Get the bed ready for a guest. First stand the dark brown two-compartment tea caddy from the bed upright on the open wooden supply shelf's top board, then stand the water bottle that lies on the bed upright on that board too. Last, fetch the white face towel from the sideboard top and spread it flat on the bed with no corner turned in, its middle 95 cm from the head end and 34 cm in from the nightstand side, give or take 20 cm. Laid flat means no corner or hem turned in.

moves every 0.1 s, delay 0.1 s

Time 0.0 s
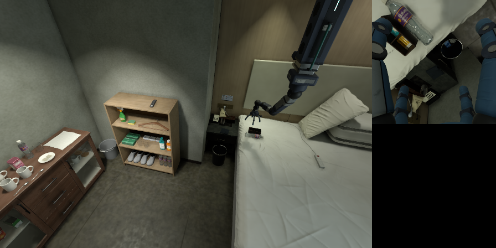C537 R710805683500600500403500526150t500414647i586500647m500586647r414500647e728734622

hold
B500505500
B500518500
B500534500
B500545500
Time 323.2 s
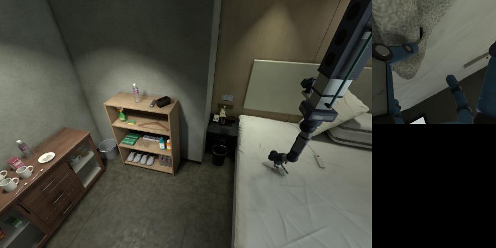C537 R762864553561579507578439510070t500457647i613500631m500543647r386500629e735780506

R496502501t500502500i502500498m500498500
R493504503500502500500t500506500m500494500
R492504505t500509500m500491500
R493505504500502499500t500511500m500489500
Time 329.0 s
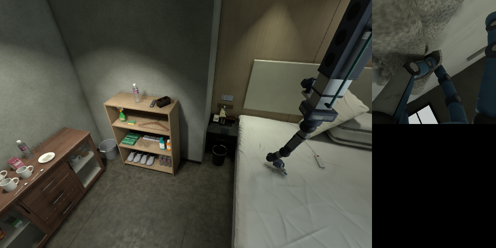C537 R766872554570571501571430501000t500494649i594500643m500509649r400500641e725779520

R509498500501502507500i496500502
R516496499501504512500
R521495497500505515500
R522495500501505516500
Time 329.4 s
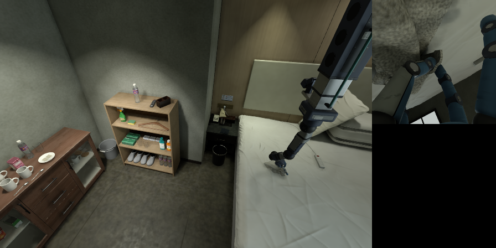C537 R771871553558582498582442497000t500493649i591500645m500509648r400500640e733780510

R523495500501505516500i499500500
R523497499502505516500m500458465
R524499499502505516500
R526500499502506516500
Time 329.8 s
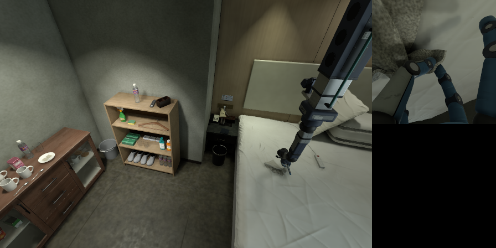C537 R781870553535593496593464489000t500493649i590500645m500509648r400500640e734780506

R528501500503507516500
R529502499503506515500
R529503497502506513500
R529503498502505511500
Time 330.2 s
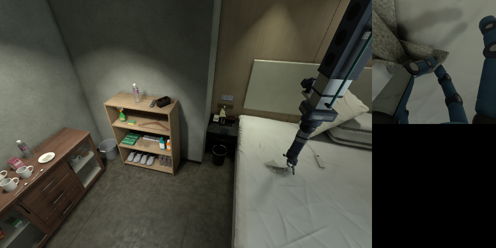C537 R792872552513599497597486479000t500493649i590500645m500509648r400500640e740780514

R529502498502504508500
R529502498501504506500
R529503498501504504500
R528502499501503503500
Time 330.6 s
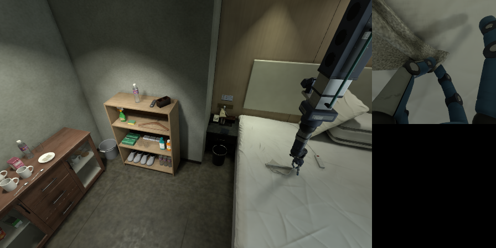C537 R805873551503600499596497473000t500493649i590500645m500509648r399500640e754777520

R523502498501502503500
R517502499501502502500
R508501499
R502500500
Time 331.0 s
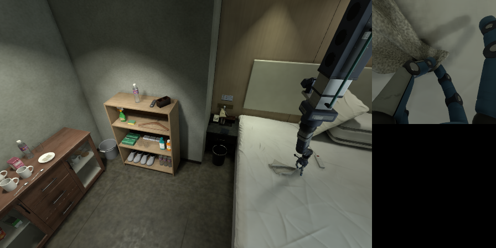C537 R812874551500600501596500471000t500493649i590500645m500509648r399500640e764773524

hold
hold
hold
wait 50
B505498500
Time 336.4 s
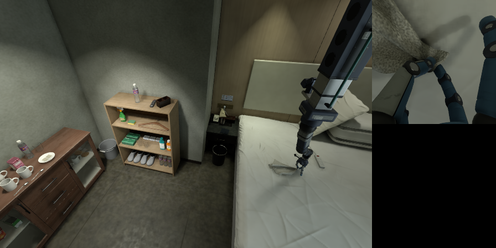C537 R812874551500600500596500471000t500493649i590500645m500508648r399500640e764773524

B516493500
B528487500
R502499503 B539482500
B548478500
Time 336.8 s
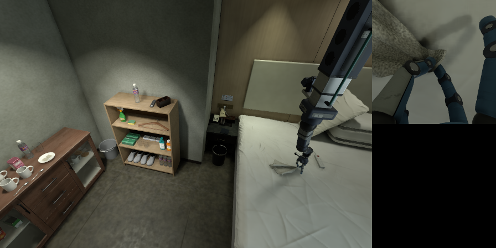C537 R819874561500600500596500471000t500493649i590500645m500508648r399500640e771773534

B553476500
B555475500
B553475500
B548478500
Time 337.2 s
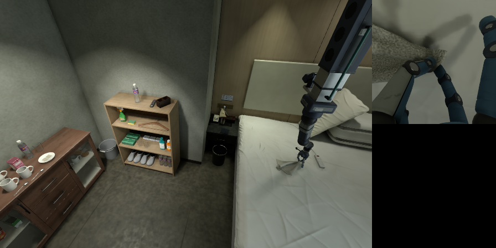C537 R834873583500600501596500471000t500493649i590500645m500508648r400500640e785773555

B540482500
B530486500
B518492500
hold
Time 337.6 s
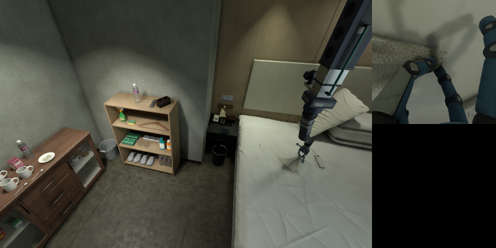C537 R843873596500600501596500471000t500493649i590500645m500508648r399500640e794773568

hold
hold
hold
hold
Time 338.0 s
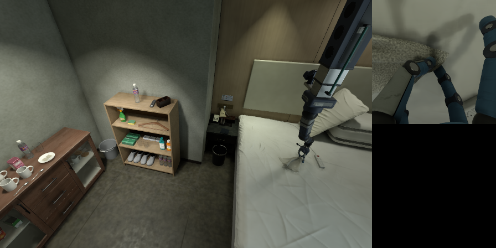C537 R842874595500600500596500471000t500493649i590500645m500508648r399500640e794773568

hold
hold
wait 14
R497492498500495500500
R493483496500490500500
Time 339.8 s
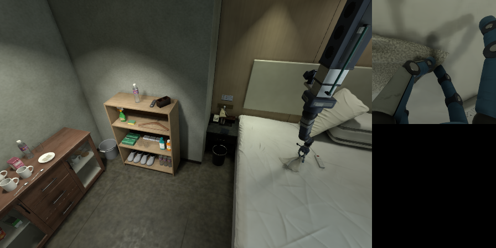C537 R842872595501600501596500474000t500493649i590500645m500508648r399500640e792774567

R485478491500486500500
R480476487500483499500
R474480483501481498500
R471485482501481497500
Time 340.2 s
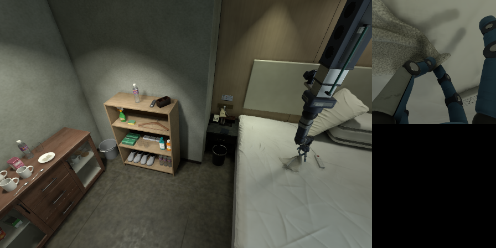C537 R833862590502600502600498498000t500493649i590500645m500508648r399500640e776779558

R469488481501482496500
R468488481501482496500
R469486481501482496500
R471484483500483496500
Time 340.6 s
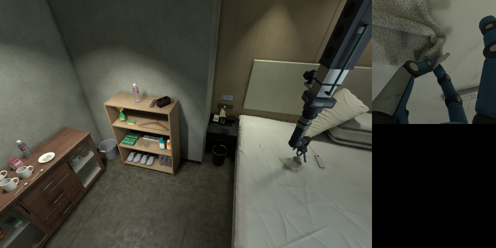C537 R820856582508600505597492525000t500493649i590500645m499508648r399500640e758780548

R475485485500486496500
R481488489500489497500
R490493494500494499500
R497498498500498500500
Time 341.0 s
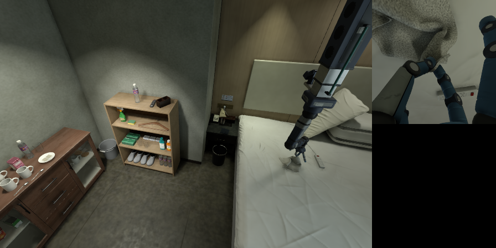C537 R812851577511599506591488540000t500493649i590500645m499508648r399500640e747778542

hold
R500500500
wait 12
B497503500
B490511500
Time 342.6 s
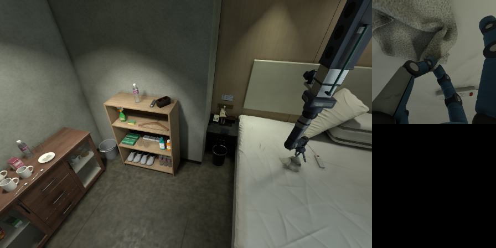C537 R812851577511599506591488540000t500493649i590500645m499508648r399500640e746778542

B480522500
B471533500
B466539500
B463542501
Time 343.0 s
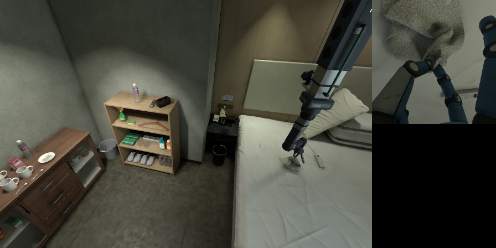C537 R800851569511599506591488540000t500493649i590500645m499508648r399500640e732778533

B464540501
B469535500
B477526500
B486515500
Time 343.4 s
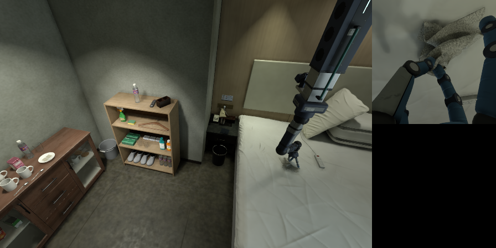C537 R780851557511599506591488540000t500493649i590500645m499508648r399500640e714778522

hold
hold
hold
hold
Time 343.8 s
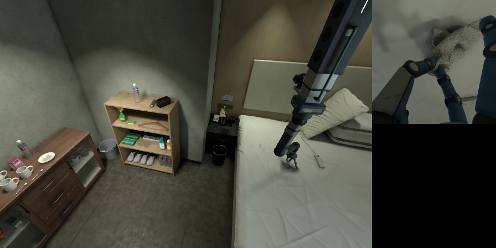C537 R778851556511599506591487540000t500493649i590500645m499508648r399500640e713778521

hold
hold
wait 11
R495504497499496501500
R490509494498492501500
